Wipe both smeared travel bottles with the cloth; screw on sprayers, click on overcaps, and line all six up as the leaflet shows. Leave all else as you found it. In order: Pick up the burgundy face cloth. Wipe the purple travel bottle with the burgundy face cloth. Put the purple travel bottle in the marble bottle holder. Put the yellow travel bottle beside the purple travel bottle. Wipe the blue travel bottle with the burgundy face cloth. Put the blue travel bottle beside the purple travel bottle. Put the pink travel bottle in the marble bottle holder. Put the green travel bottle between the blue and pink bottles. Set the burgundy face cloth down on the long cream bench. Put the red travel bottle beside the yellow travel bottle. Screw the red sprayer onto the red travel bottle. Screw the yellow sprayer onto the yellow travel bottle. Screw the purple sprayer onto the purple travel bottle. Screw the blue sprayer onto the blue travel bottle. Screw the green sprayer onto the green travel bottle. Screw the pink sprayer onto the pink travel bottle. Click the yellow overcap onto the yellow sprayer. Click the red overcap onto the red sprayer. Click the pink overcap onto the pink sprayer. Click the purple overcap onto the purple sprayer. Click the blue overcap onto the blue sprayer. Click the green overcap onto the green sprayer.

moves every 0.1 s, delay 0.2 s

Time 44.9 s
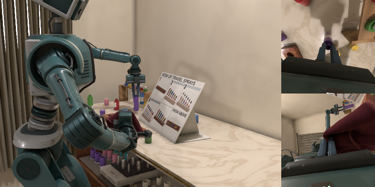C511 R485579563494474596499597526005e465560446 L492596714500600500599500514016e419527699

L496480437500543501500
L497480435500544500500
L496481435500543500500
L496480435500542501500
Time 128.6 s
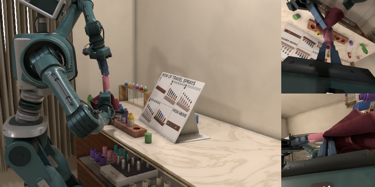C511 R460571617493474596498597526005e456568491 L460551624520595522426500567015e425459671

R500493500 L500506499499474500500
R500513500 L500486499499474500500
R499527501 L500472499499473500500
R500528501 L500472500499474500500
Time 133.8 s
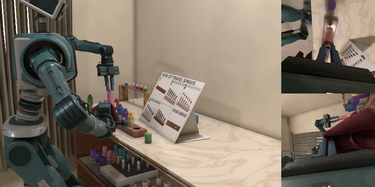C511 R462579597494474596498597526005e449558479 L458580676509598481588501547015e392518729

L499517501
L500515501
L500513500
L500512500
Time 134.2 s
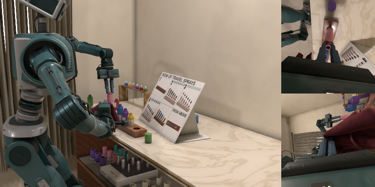C511 R461579597494474596498597526005e449558479 L458585677508598481588501547015e392519729

L500507500
hold
hold
hold
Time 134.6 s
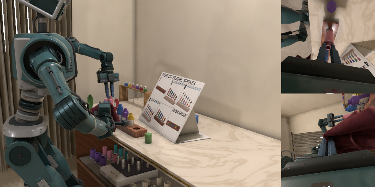C511 R462579597494474596498597526005e449558479 L458590677509598481588501547015e393520729

L500500500500501500517
hold
L500500500500500500500
hold
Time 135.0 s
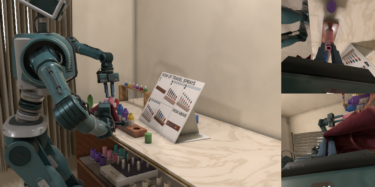C511 R462579597494474596498597526005e449558479 L458590677508598481589501546025e393520729

hold
hold
L493490508501503499500
L484482519502509499508
L472486533506522498500
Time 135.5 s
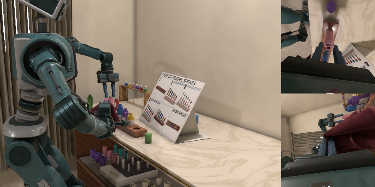C511 R462579597494474596498597526005e449558479 L458589677508598482589501546032e393520729

L464497542509536497500
L461504547510544497500
L459507549511546498500e448530484
L460509548511545499500e451527481
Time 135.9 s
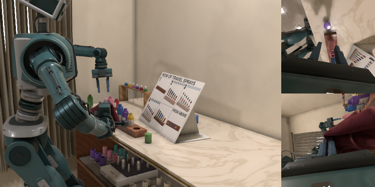C511 R462579597494474596498597526005e449558479 L445585691506599487599495510040e376526729

L461509546510544500500e457521479
L466508541508538502500e465512482
L474505531506529502500e476507486
L485503518504517501500e487504491
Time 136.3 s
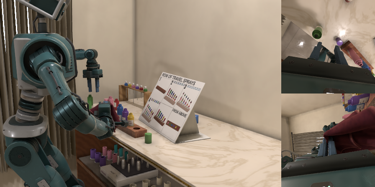C511 R461579597494474596498597526005e449558479 L429588710502600496585497448040e355537721

hold
hold
hold
hold
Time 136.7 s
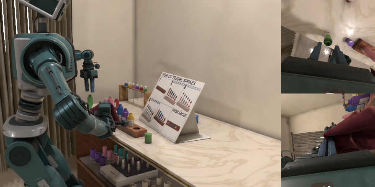C511 R462579597494474596498597526005e449558479 L423589716500600500573500431040e348539717

L500509500
L500517499
L499518499
L499513499
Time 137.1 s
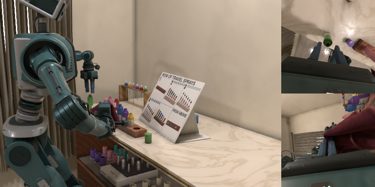C511 R461579597494474596498597526005e449558479 L423592716500600500573500432040e348539717

L500507500
L500502500
L500500500
L500500500500500500460
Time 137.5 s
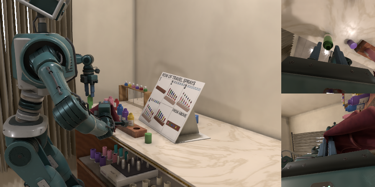C511 R461579597494474596498597526005e449558479 L423596716500600500573500432040e348538717

L500500500
hold
hold
hold
hold
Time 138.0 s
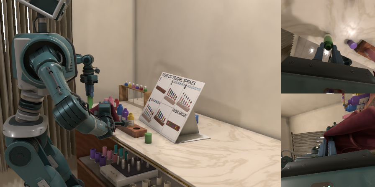C511 R462579597494474596498597526005e449558479 L423596716500600500573500432021e348538717

hold
hold
L501484499500502500500e501504500
L502465497500506500500e505502502
L505449492500515500500e511500506
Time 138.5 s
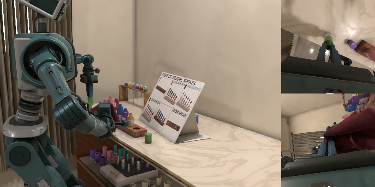C511 R462579597494474596498597526005e449558479 L423596716500600500573500432015e348538717

L509443486500524501500e521494513
L517446478500528501500e533486519
L524452468500529501500e541478523
L531463459500530500500
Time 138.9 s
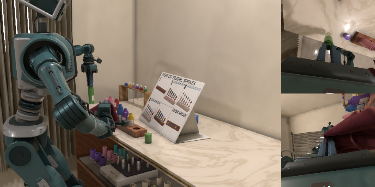C511 R461579597494474596498597526005e449558479 L426577713500600500558500419015e352538719

L535476453500529500500
L536485448500529500500
L533490445500529500500
L529492441499529500500e564463498
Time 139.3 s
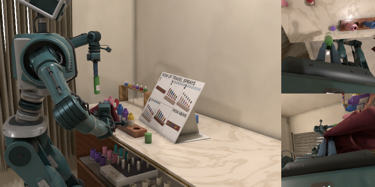C511 R461579597494474596498597526005e449558479 L438561697500600500519500402015e372526728

L525492438499529500500e564463491
L521492437499529499500e564466483
L518492436499529499500e564469476
L514493436499529500500e561472470
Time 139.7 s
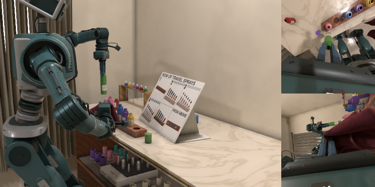C511 R462579597494474596498597526005e449558479 L450557674499600501478501402015e399511728

L512492436499529500500e559476463
L510492436499528500500e555480458
L508493437499527500500e550484455
L506494446499523500500e539488459
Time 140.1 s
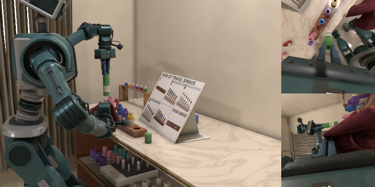C511 R462579597494474596498597526005e449558479 L457554648500600501440501420015e425499715

L504495458499518500500e528492467
L502497477499510499500
L501500492499504499500
hold
